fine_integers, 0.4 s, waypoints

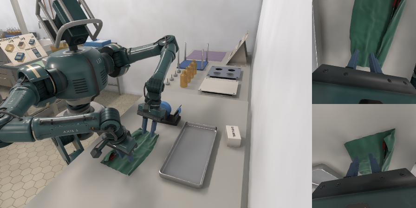R 470 -132 916, -10 27 -96, -99 -14 7, 30. L 439 26 916, -2 -29 -96, -99 -15 7, 31. Base. Camera 933 -485 1440, -57 67 -48, 77 63 -5
47036,-13236,91586,-22415,19617,3907,3038,43908,2612,91604,21986,-18779,2564,3076,0,0,0

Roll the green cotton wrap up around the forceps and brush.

51226,-16198,91344,-22627,19663,3302,2738,45898,6619,91280,22255,-19064,2346,2676,1,1,0
